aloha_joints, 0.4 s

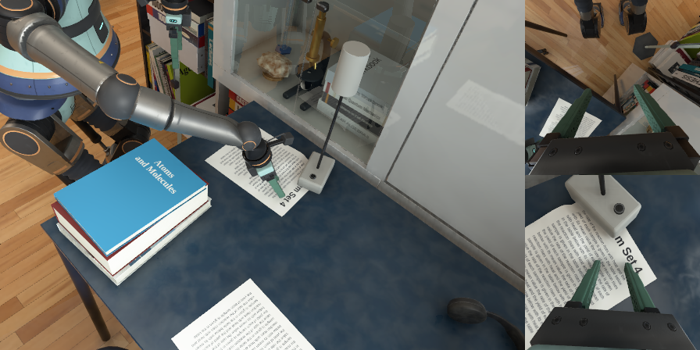R joints 83 40 -114 53 -75 38 -4, 644 -348 760, 44 11 -89, 24 -97 0, 45. L joints 88 9 -81 103 -90 99 -87, 347 -22 927, 0 0 -100, 0 100 0, 80. Torso joints 289. Camera 494 -1076 1647, 9 65 -75, 99 -2 11
[1.540, 0.161, -1.412, 1.793, -1.567, 1.727, -1.510, 1.00, 1.455, 0.695, -1.983, 0.932, -1.309, 0.659, -0.061, 0.56, 0.289]

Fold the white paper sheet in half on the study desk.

[1.540, 0.159, -1.412, 1.790, -1.567, 1.728, -1.512, 1.00, 1.453, 0.708, -1.991, 0.950, -1.316, 0.659, -0.056, 0.56, 0.289]
